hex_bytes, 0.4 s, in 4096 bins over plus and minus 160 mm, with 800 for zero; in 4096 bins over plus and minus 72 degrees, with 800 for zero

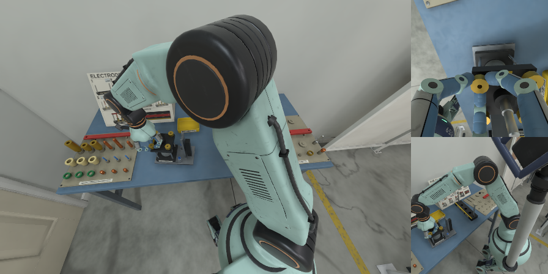R -236 512 319, 0 100 -1, 60 1 80, 17, tips 0 -17 146, 16 8 146, -13 9 145. Base. Head -24 54. Camera 1520, 0 81 58, 100 0 0

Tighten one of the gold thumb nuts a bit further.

7E18027F48008049C5E44800800800800800800800800800800800800800800
